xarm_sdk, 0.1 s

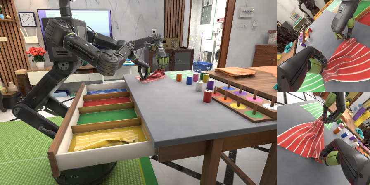R 488 -26 771, 0 0 -100, 99 15 0, 0, tips 15 40 125, 21 53 126, 4 53 126, -13 51 121, -28 53 109. L 617 71 819, 1 0 -100, -15 99 0, 0, tips 16 -43 122, 21 -57 125, 4 -56 125, -13 -52 122, -27 -54 109. Base. Camera 413 -1085 1041, 3 94 -33, 100 -5 -2
right.set_servo_cartesian([487.9, -26.1, 771.4, -179.8, -0.1, 98.8])
right.set_gripper_position(0)
right.move_thumb(14.9, 39.5, 124.5)
right.move_index(21.3, 52.9, 125.7)
right.move_middle(4.1, 52.8, 125.7)
right.move_ring(-12.9, 51.3, 121.2)
right.move_little(-28.0, 53.2, 109.2)
left.set_servo_cartesian([616.7, 70.8, 819.2, 179.8, 0.4, -171.2])
left.set_gripper_position(0)
left.move_thumb(16.3, -42.7, 122.3)
left.move_index(21.0, -56.6, 124.8)
left.move_middle(4.1, -56.2, 124.7)
left.move_ring(-12.6, -52.0, 121.8)
left.move_little(-27.4, -54.1, 109.0)
base.move(0.0, 0.0, 0.0)

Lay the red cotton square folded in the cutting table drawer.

right.set_servo_cartesian([487.8, -26.2, 761.4, -179.8, 0.0, 98.9])
right.move_thumb(15.4, 44.1, 123.4)
right.move_index(21.3, 50.6, 125.3)
right.move_middle(4.1, 51.8, 125.4)
right.move_ring(-12.8, 51.8, 121.6)
right.move_little(-27.6, 53.6, 109.0)
left.set_servo_cartesian([615.9, 71.1, 818.2, 179.8, 0.3, -171.2])
left.set_gripper_position(3)
left.move_thumb(16.0, -48.6, 120.1)
left.move_index(20.6, -51.2, 122.7)
left.move_middle(4.3, -55.3, 123.6)
left.move_ring(-12.7, -52.4, 121.8)
base.move(-0.1, -0.2, 0.0)
